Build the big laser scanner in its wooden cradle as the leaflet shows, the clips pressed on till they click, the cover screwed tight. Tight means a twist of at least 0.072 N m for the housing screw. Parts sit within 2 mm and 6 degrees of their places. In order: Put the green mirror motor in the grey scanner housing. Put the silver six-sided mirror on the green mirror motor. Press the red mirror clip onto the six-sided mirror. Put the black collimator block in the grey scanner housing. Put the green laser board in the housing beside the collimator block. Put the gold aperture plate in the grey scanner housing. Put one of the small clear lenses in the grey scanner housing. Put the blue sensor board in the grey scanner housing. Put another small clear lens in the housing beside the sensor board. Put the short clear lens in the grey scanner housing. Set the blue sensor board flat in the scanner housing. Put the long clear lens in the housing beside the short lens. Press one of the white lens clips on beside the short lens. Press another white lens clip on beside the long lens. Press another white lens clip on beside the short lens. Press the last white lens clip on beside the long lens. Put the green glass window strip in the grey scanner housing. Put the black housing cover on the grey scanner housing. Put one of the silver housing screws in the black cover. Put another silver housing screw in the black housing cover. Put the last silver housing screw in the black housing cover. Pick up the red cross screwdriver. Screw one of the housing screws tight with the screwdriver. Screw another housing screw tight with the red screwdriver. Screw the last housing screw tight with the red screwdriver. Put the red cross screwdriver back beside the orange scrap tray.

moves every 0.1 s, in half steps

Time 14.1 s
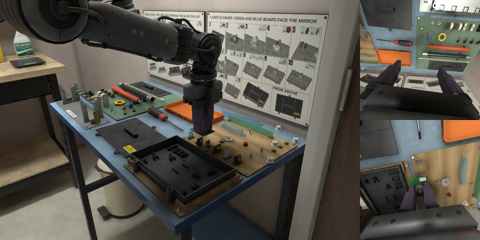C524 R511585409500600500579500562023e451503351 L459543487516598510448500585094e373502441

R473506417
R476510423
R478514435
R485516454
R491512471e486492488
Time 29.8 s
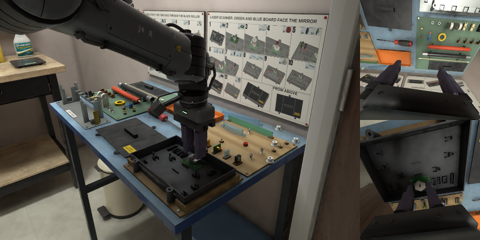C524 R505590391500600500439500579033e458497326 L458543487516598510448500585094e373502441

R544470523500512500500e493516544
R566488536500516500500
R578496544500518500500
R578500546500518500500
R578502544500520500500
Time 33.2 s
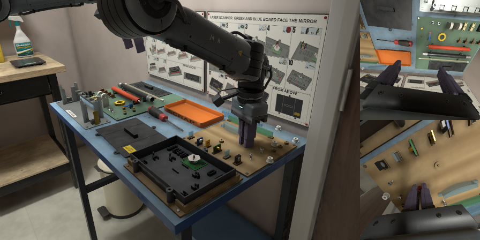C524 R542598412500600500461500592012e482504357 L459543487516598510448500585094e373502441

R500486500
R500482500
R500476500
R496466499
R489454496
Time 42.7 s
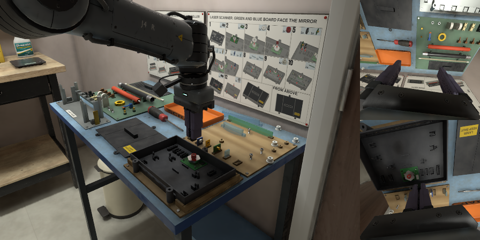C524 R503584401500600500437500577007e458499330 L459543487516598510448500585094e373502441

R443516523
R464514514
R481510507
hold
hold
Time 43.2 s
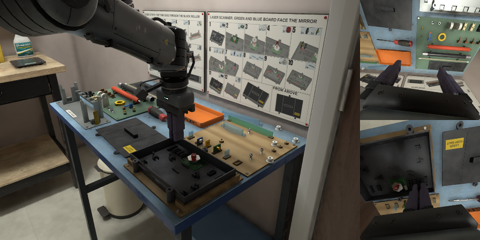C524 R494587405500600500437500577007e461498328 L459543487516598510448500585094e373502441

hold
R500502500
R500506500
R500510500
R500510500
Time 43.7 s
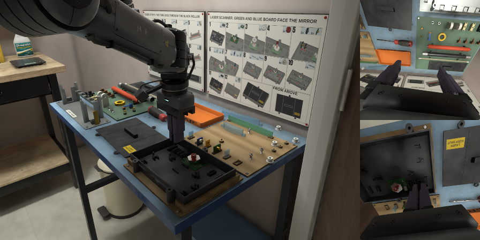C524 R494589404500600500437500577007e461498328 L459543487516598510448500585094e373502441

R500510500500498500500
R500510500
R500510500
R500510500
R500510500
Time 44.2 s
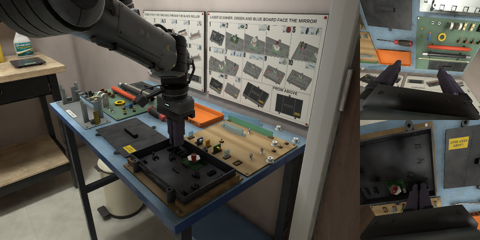C524 R494591404500600500436500577007e463499329 L459543487516598510448500585094e373502441

R500510500e512500500
R500510500
R500510500
R498510502
R500510500
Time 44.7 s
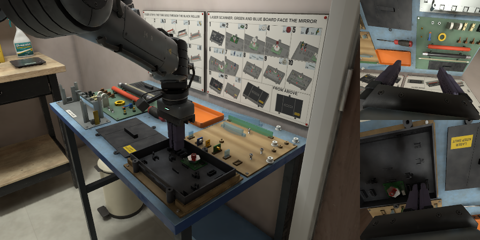C524 R494594405500600500436500577007e465499329 L459543487516598510448500585094e373502441

R500508500
hold
R500500500
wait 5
R500500500500500500504
hold
hold
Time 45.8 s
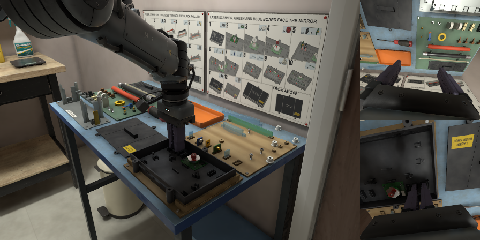C524 R494595405500600501436499577011e465499329 L459543487516598510448500585094e373502441

hold
hold
R500494500
R500486500
R500478500
R502472500500504500500
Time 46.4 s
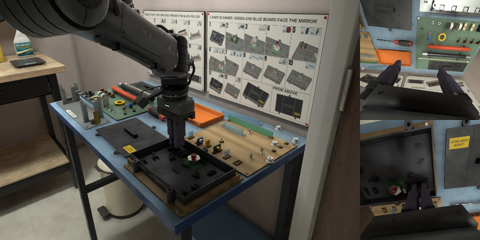C524 R494591405500600501436499577011e464499329 L459543487516598510448500585094e373502441

R506466501500514500500
R514466500500528500500
R526480500500544500500
R534496499500556500500
R538502500498562500500
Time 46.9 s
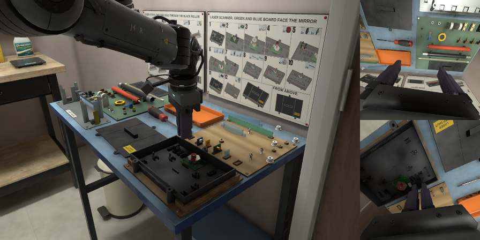C524 R500586404500600501469499595011e456499332 L459543487516598510448500585094e373502441

R538502500498562500500
R536500500500562500500
R536500498500562498500
R536502498500562498500
R538502498500560500500
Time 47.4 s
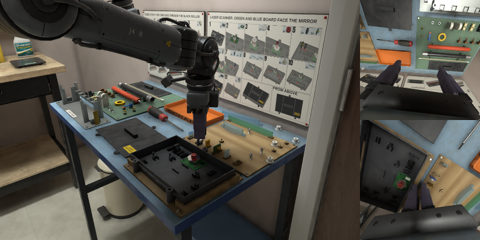C524 R510586404500600500528500596011e451501341 L459543487516598510448500585094e373502441

R536500500500562500500
R536500500500562498500
R534500499498558500500
R532500499498552500500
R524500500500538500500
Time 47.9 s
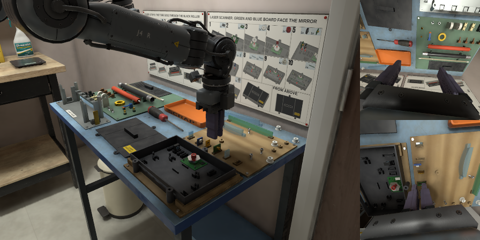C524 R519586404500600500573500568011e451503351 L459543487516598510448500585094e373502441

R514502500500524498500
R504502499
R502500500500502500500
hold
hold
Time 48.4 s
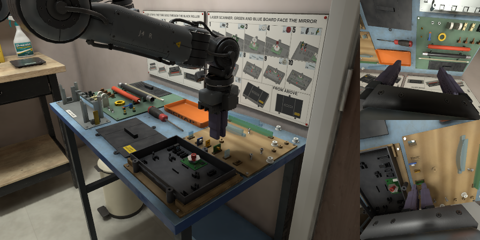C524 R521586404500600500578500562011e451503353 L459543487516598510448500585094e373502441

R500500500500500500523
hold
hold
hold
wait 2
R500502500
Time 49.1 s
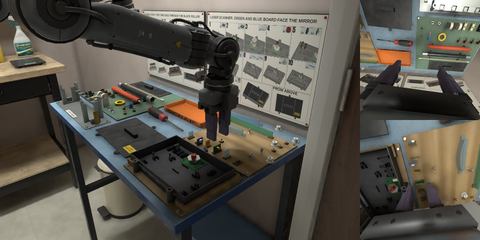C524 R521586404500600500578500562034e451503353 L459543487516598510448500585094e373502441

R502510498500506500500
R502522498500510500500
R500532498500510500500e509502505
R500534498500508500500e509502505
R502530498e506502509
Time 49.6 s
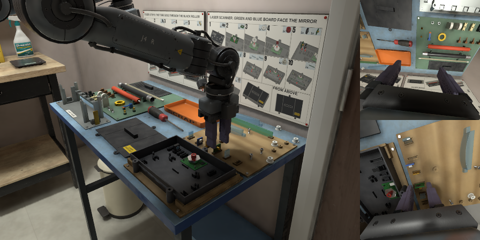C524 R521593403500600500582500557034e453504355 L459543487516598510448500585094e373502441

R500522500e503502508
Re503500504
R500502500
hold
hold
R500500500500500500488
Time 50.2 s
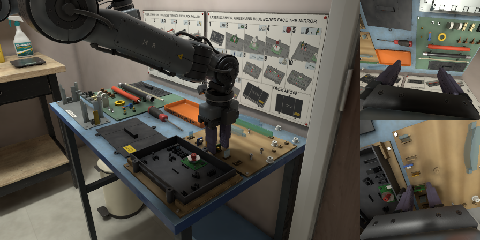C524 R521596404500600500583500556034e453504356 L459543487516598510448500585094e373501441

hold
hold
hold
hold
R500496500
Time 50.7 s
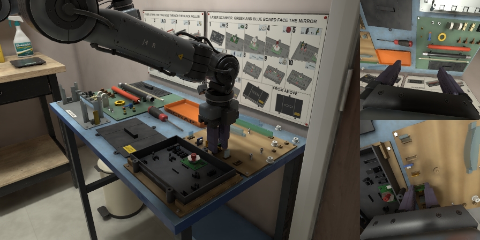C524 R521596404500600500583500556026e453504356 L459543487516598510448500585094e373501441

R500492500
R500488500
R500484500
R500478500
R498470500
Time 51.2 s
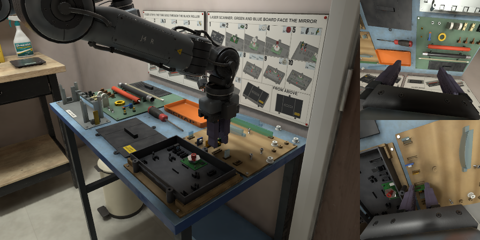C524 R521591404500600500583500556026e452503355 L459543487516598510448500585094e373501441

R492460501
R480456503500498500500
R455470507
R429488511498496500500
R415500513498496500500
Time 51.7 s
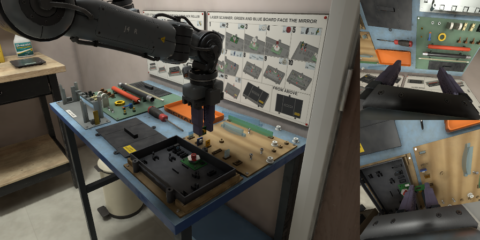C524 R509583406500600499581500558026e448502347 L458543487516598510448500585094e373501441

R417504513500496500500
R423512512
R435516510500498500500
R455516507500498500500
R474510504
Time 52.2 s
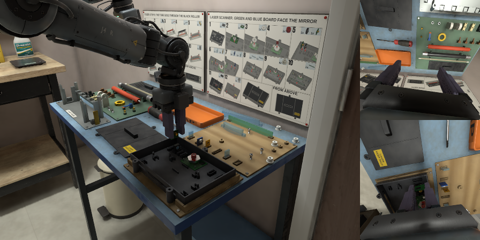C524 R491587408500600500580500560026e444499340 L459543487516598510448500585094e373501441

R486506502
hold
hold
hold
R500502500
R500506498500502500500
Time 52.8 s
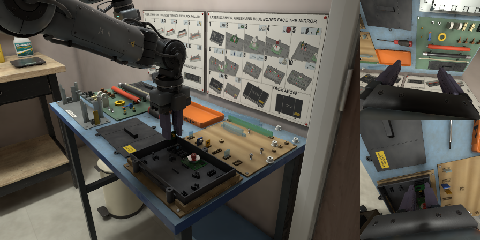C524 R491587408500600500580500560026e444499340 L459543487516598510448500585094e373501441

R498510498
R498510498500502500500
R498510498
R500510498
R500510500
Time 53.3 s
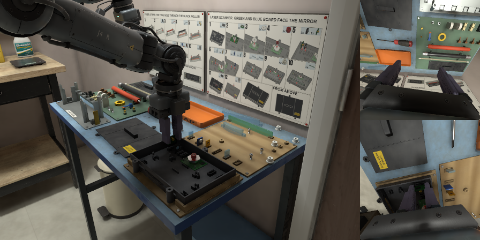C524 R490590408500600499581500559026e443499341 L459543487516598510448500585094e373501441

R500510502
R500510500
R500510498
R500510500
R502510502
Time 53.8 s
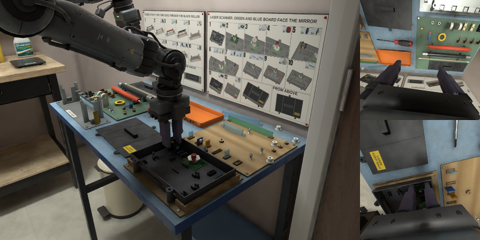C524 R490593408500600499581500559026e442499343 L459543487516598510448500585094e373501441

R500500500
hold
R500500500
hold
hold
hold
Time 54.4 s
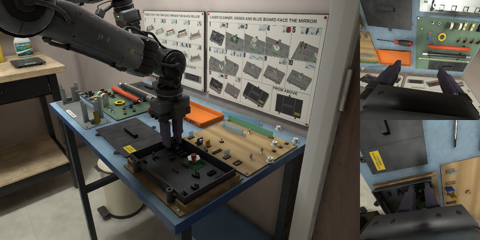C524 R490593408500600500581500559026e442499343 L459543487516598510448500585094e373501441

hold
R500494500
R500490500
hold
hold
hold
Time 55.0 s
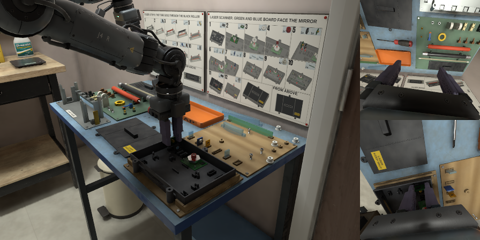C524 R490592408500600500581500559026e442499342 L459543487516598510448500585094e373501441

R500502500500502500500
R502504500
R502508500500502502500
R502510500
R500510500
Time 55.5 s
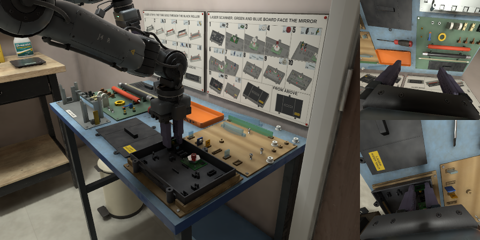C524 R491593408499600500582501558026e442499344 L459543487516598510448500585094e373501441

R500510500
R500508500
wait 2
R500500500500500500515
R500500500500500500504
hold
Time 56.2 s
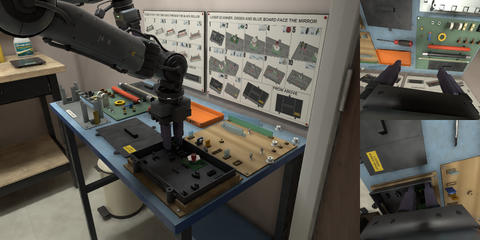C524 R491595408499600500582501558026e442499345 L459543487516598510448500585094e373501441

hold
hold
R500494500
R500486500
R500480500
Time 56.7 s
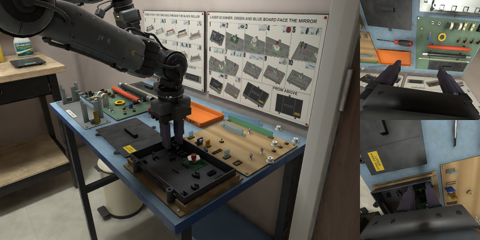C524 R491593408499600500582501558030e442499344 L459543487516598510448500585094e373501441

R502474500
R514466500
R533466501500498500500
R559480505500494500500
R580496508500492500500
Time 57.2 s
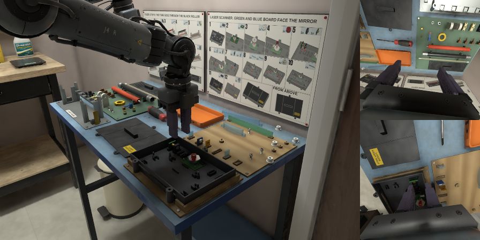C524 R498586408500600500581500559030e444500343 L458543487516598510448500585094e373501441

R584502509500492500500
R576502506500492500500
R557500503
R537500502500498498500
R516502499500498498500
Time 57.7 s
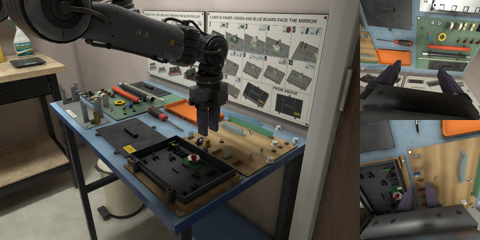C524 R516586410500600500577500563030e452503352 L459543487516598510448500585094e373501441

R504500499
hold
hold
R500512500500500500494
R500522498
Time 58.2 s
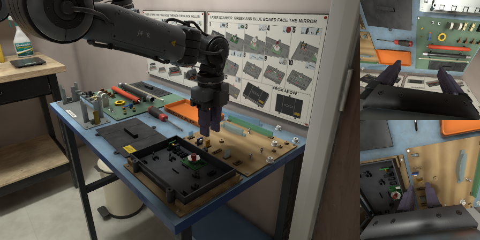C524 R516587410500600500577500564030e452503353 L459543487516598510448500585094e373501441

R500530500
R498534500500502500504
R498532500
R500524500
hold
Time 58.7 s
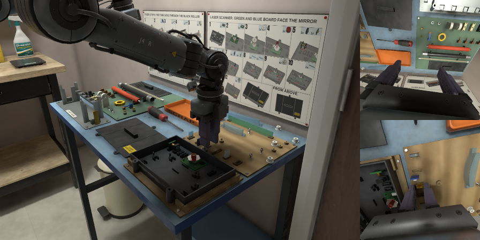C524 R516595410500600500577500563024e453504356 L459543487516598510448500585094e373501441

R500502500
hold
hold
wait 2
R500500500500500500489
hold
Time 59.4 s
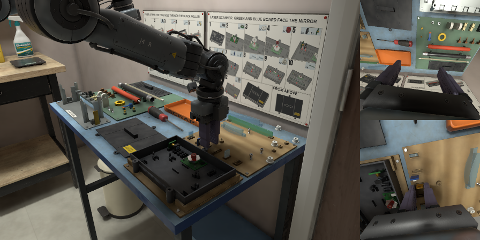C524 R516596410500600500577500563024e453504356 L459543487516598510448500585094e373501441

hold
hold
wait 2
R500498500
R502496500
R500492500
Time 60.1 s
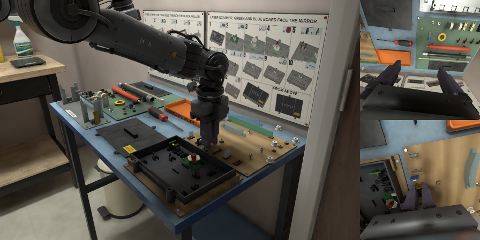C524 R516595410500600500577500563016e453504356 L459543487516598510448500585094e373501441

R500486500
R500480498
R502474498
R498466498
R489456496
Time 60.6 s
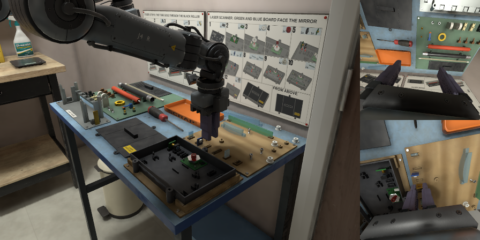C524 R516589409500600500577500563016e452503353 L459543487516598510448500585094e373501441

R472462486
R447480474
R432500466e458480450
R432512466500502500500e459480456
R447516474e467484471
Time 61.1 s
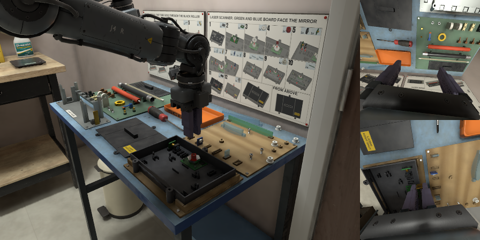C524 R502585403500600500578500563016e443499342 L459543487516598510448500585094e373501441

R465514483e479488483
R482510491e489494492
Re495498497
R498502500
hold
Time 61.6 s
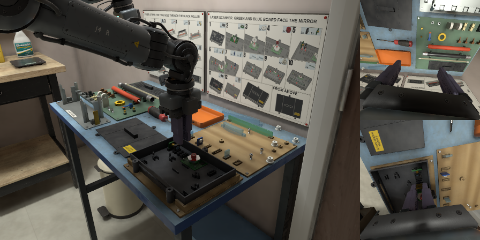C524 R497587400500600500578500563016e440498340 L459543487516598510448500585094e373501441

hold
R500502500
R500506500
R500508500
R500510500
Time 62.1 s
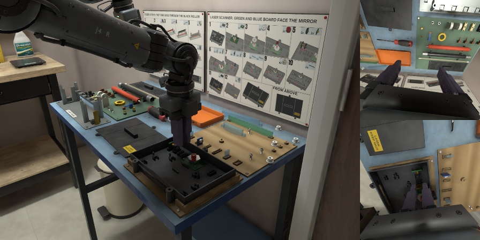C524 R497588400500600500578500563016e440498340 L459543487516598510448500585094e373502441

R500510500
R498510498
R498510498
R500510500
R502510502
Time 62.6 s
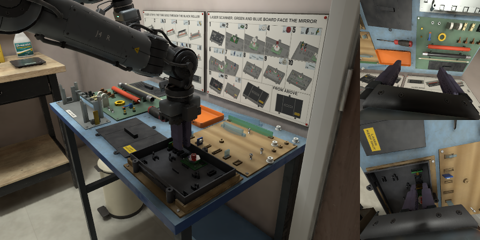C524 R497591400500600500578500563016e440498341 L459543487516598510448500585094e373502441

R500510500
R498510498
R500510500
R502510502
R500510500
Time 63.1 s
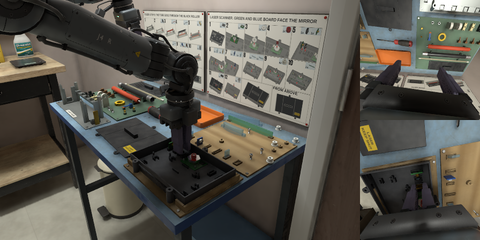C524 R497594400500600500578500563016e440498343 L459543487516598510448500585094e373501441

R500508500
hold
R500500500
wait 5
R500500500500500500505
hold
hold
hold
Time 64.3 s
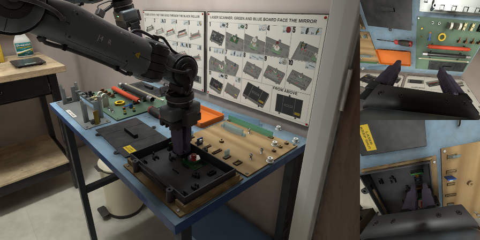C524 R497595400500600500578500563017e440499343 L459543487516598510448500585094e373502441

hold
hold
hold
R500494500
R500488500
R500480500
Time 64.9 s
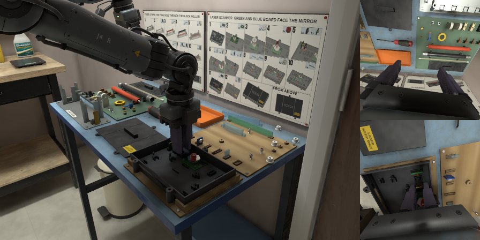C524 R497593400500600500578500563021e440498343 L459543487516598510448500585094e373501441

R500474502
R504468514
R509468529500498502500
R519478556500494502500
R526492577500492500500
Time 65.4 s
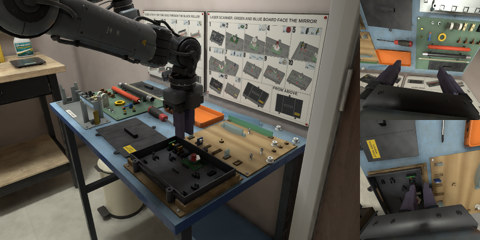C524 R500586409500600500576500565021e444500343 L458543487516598510448500585094e373501441

R527500583500494500500
R522502574500494500500
R517502556
R512502537500498500500
R505500517
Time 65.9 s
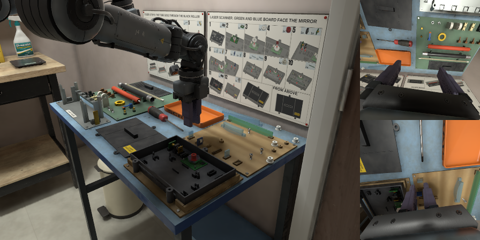C524 R505586425500600500574500568021e455504354 L459543487516598510448500585094e373502441

hold
hold
hold
R500512500500502500504
R498524498500506500500
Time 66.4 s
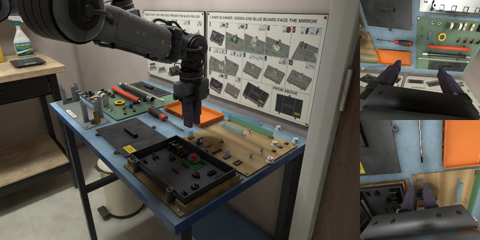C524 R504588425500600500574500567021e455504355 L459543487516598510448500585094e373501441

R498530498502508500500
R500534498502506500500
R500530500
R502522500
R502512500
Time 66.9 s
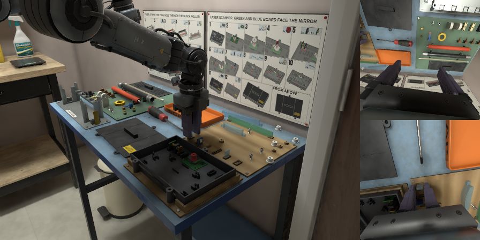C524 R504595424500600501577500564025e454504359 L459543487516598510448500585094e373501441

hold
hold
hold
R500500500500500500488
hold
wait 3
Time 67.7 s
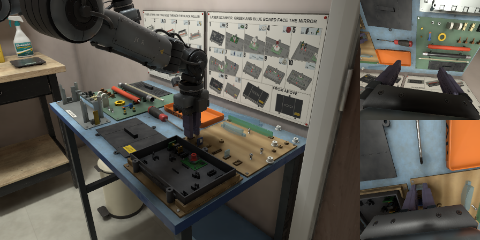C524 R504596424500600501577500564016e454504360 L459543487516598510448500585094e373502441

hold
R500498500
R500494500
R500490498
R500488500
